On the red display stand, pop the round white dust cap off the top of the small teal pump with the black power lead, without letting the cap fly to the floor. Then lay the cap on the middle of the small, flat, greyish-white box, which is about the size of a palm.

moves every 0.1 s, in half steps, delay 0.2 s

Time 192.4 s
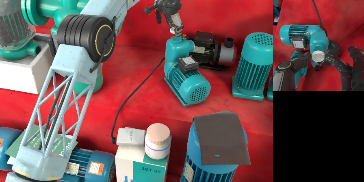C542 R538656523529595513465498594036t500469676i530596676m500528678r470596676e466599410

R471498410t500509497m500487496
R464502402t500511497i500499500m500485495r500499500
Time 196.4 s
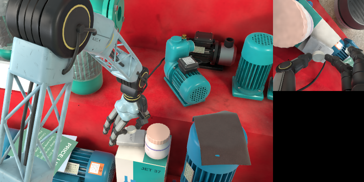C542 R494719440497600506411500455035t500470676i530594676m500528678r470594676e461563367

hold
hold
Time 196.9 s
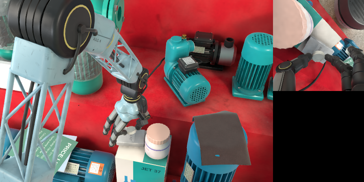C542 R494719440497600506411500455036t500469676i530595676m500528678r470595676e461563367

R499512504502500501500
R500512503
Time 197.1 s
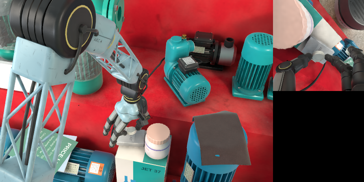C542 R494720440497600506411500454036t500469676i530595676m500528678r470595676e462564368

R500512503
R500512503
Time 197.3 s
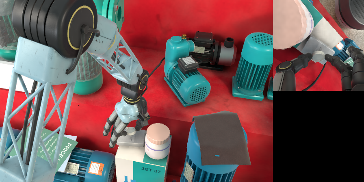C542 R493722441497600507411500454036t500469676i530595676m500528678r470595676e462564369

R499512502
R500510500
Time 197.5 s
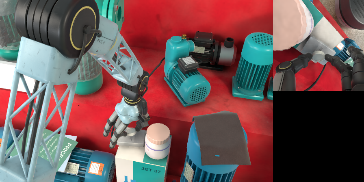C542 R493723441497600507411500454036t500469676i530595676m500528678r470595676e463565370

R501510498
R501508498
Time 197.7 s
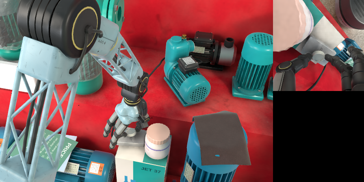C542 R493724441497600507411500454036t500469676i530595676m500528678r470595676e464565371

R500508500
R500508500
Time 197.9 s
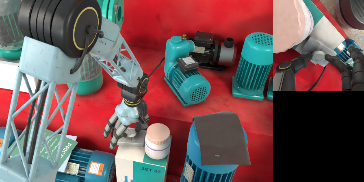C542 R494725441497600507411500454036t500469676i530595676m500528678r470595676e464566371

R500510500
R500508500
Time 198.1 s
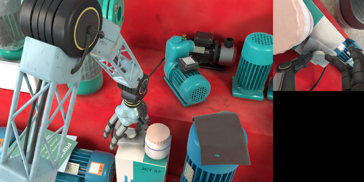C542 R493726441497600507411500454036t500469676i530595676m500528678r470595676e464566372

R500500500t500506498m500490497
Rm500489497
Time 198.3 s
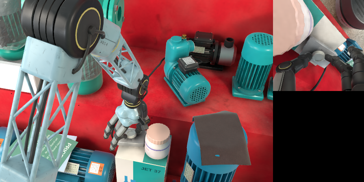C542 R494727441497600507411500454036t500469676i530595676m500528678r470595676e465566372

hold
R498500499t500507498
hold
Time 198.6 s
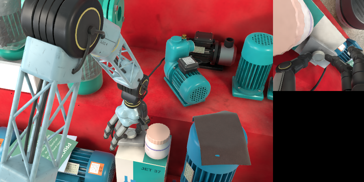C542 R494727441497600507411500454036t500469676i530595676m500528678r470595676e465566372

hold
Rt500505499m500491498
Rt500502499m500497499
Rt500499500m500501500
hold
Rt500499500m500501500
Rt500499500m500501500
Rt500497500m500503500
Rt500493500i500509496m500507500r500509496
Rt500492500i500517491m500510500r500517491
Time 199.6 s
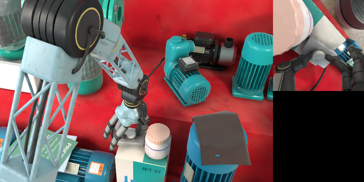C542 R493727441497600507411500454040t500467676i530595676m500530678r470595676e465566372

Rt500494500i500517490m500510500r500517490
Rt500498500i500516489r500516489
